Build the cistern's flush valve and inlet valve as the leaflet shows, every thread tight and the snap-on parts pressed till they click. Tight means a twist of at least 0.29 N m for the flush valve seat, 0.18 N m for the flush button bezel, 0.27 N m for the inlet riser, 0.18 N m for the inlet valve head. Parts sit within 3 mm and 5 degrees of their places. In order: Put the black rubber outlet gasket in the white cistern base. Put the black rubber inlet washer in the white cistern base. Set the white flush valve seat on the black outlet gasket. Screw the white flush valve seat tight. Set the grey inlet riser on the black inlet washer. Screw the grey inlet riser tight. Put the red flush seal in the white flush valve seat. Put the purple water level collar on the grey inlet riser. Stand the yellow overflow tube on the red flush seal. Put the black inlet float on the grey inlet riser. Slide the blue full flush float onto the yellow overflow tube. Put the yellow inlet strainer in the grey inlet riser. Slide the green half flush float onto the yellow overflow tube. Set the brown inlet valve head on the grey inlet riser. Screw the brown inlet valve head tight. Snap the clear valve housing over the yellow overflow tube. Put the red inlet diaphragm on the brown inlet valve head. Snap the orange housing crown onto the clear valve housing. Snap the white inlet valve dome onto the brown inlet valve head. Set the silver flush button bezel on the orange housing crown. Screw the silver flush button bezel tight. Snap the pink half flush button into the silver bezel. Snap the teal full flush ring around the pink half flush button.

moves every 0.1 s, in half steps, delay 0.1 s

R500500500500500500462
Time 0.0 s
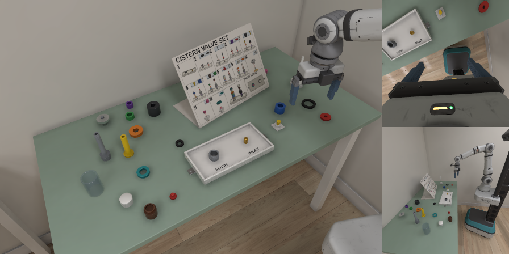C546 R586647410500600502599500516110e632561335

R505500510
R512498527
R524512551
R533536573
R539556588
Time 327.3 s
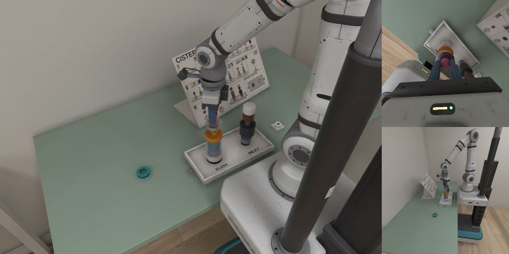C546 R512657407498600500519500598024e565536364

R500510500
R500514500
R500518500
R500512500
hold
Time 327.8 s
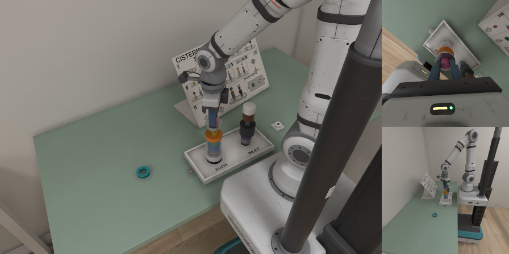C546 R512659407499600500519500598024e564537365

hold
R499500502
hold
hold
hold
R500500500
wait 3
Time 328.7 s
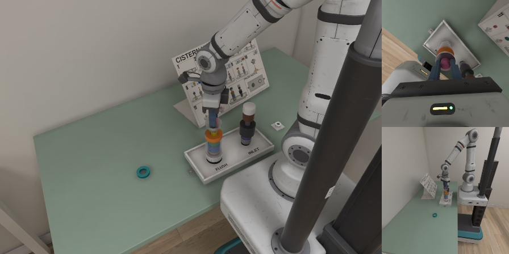C546 R512659407498600501519500598024e564537365

R500500500500500500514
R500500500500500500512
hold
hold
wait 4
R499478502
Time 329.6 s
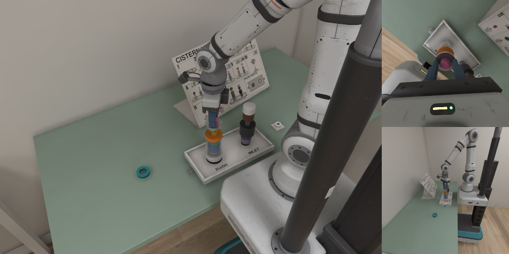C546 R512659407498600501519500598036e564537365

R496460501
R472460495
R444480491500500500526
R418518489
R406550485
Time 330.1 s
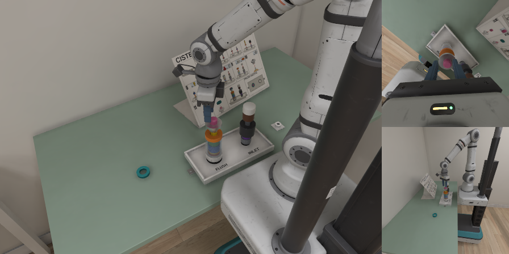C546 R506653406498600501519499598037e565536364

R402568484
R404572484
R407574483
R407574483
R406574485
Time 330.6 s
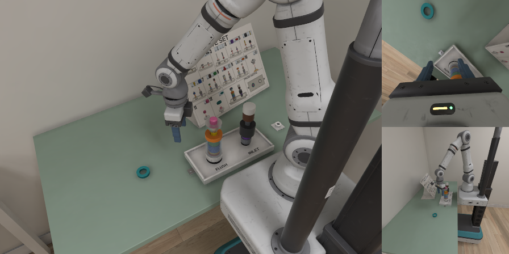C546 R482668403499600501519499598062e539542375

R406574485
R408574486
R409578484
R416582486
R426586487
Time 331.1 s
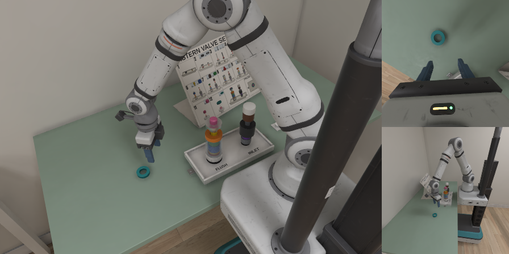C546 R459687398499600501519499598062e512555380

R451574491
R472558495
R490532499
hold
hold
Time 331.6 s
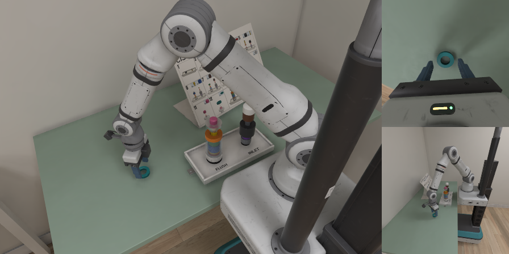C546 R448704396499600501519500598062e497568381

hold
hold
R501512503
R501524503
R501526503
R500518500
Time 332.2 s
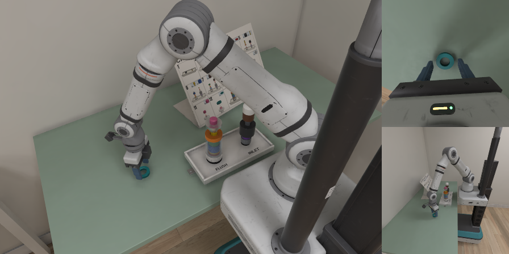C546 R448706397498600501519500598062e496570382

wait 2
R500500500
R500500500500500500460
R500500500500500500460
R500500500500500500460
R500500500500500500460
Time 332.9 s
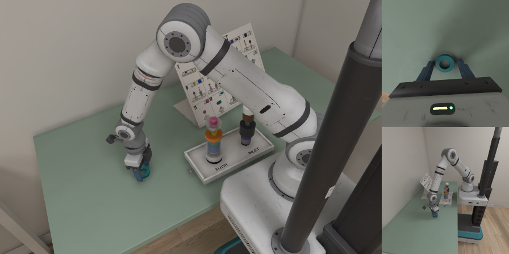C546 R448708397498600501519500598061e495571382

R500500500500500500460
R500500500500500500490
R500500500500500500490
R500500500500500500490
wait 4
R502476501
R506448500
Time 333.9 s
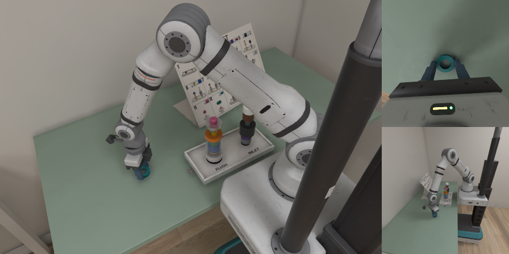C546 R448708397498600501519500598047e495571382

R529420503
R553410506
R572408512
R582412513
R586418514
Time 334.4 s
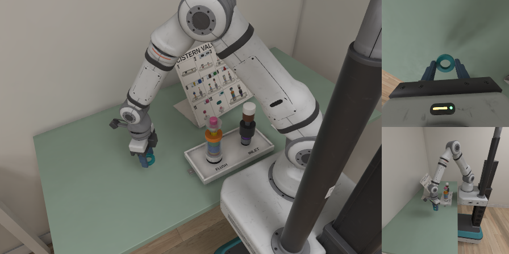C546 R457690398498600501519500598047e510557380

R589422516
R592426514
R592426514
R592424514
R592422514
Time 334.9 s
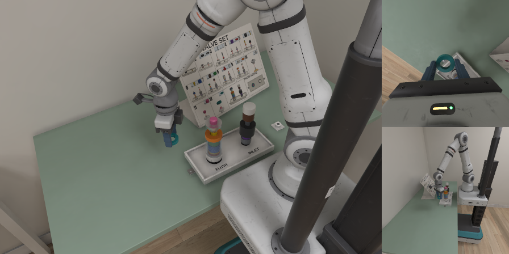C546 R479670402497600501519500598047e536543376

R594424515
R594428515
R596442516
R592460514
R564494510
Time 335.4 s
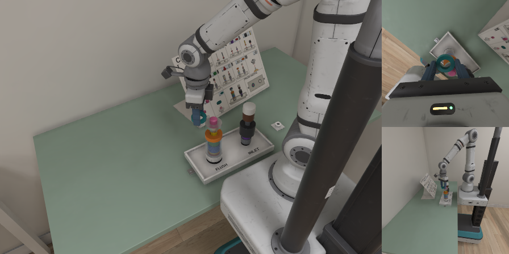C546 R503652406497600501519500598047e564536364

R532522506
R509526505
R503512503501502498500
hold
R501498498500500500500
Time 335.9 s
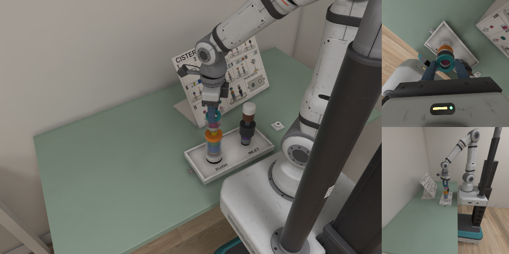C546 R512654407498600501520500598047e568536362

hold
hold
R499500502
R497502503
R497506501
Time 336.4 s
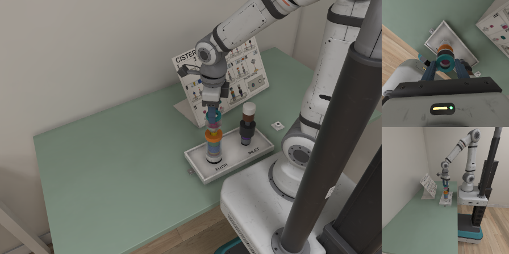C546 R512653407498600501520500598047e568536362

R500508500
R501510498
R500512500
R500512500
R500512500
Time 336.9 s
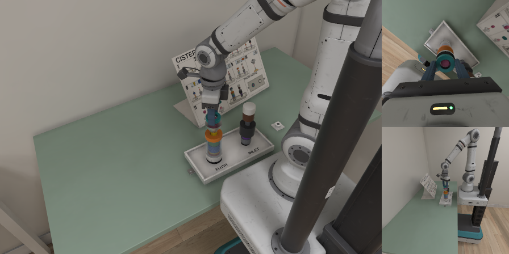C546 R512656407499600501520500598047e566536363

R500514500
R500514500
R500512500
R500510500
R500506500
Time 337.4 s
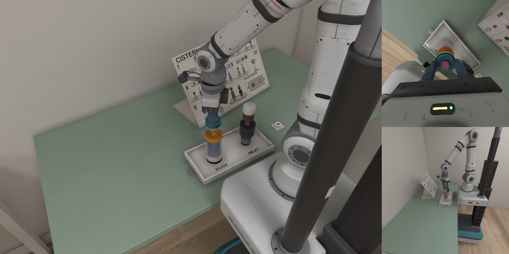C546 R512659407499600501520500598047e564537365

hold
hold
R500502500500500500514
R500502500500500500512
hold
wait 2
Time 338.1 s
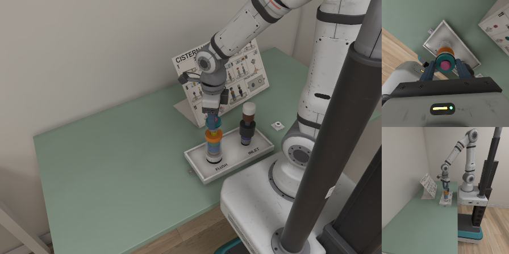C546 R512660407499600501520500598056e563537365

hold
hold
hold
R500474500
R502446501
R502414501
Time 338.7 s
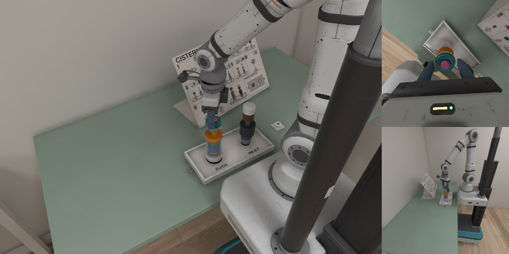C546 R511657407498600501520500598059e564536365

R500402500500500500531
R497412501
R500436500
R500466500
hold
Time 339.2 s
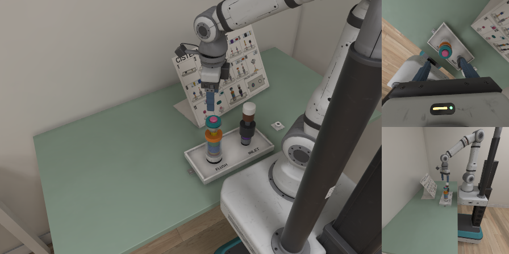C546 R512637407498600501520500598080e576537355

hold
hold
hold
hold
hold
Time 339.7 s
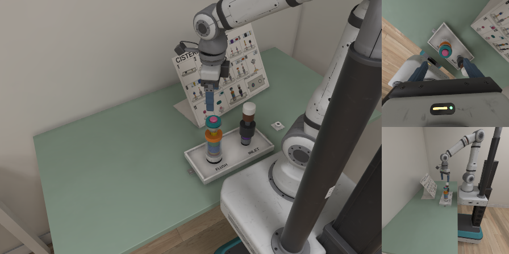C546 R512636407498600501520500598090e577537355

hold
hold
hold
hold
hold
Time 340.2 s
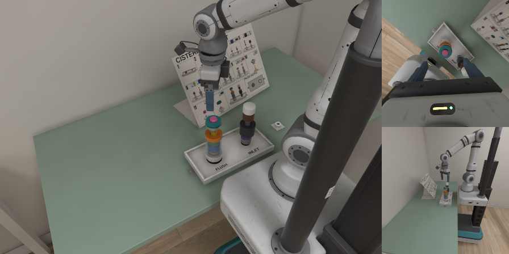C546 R512636407498600501520500598090e577537355

done
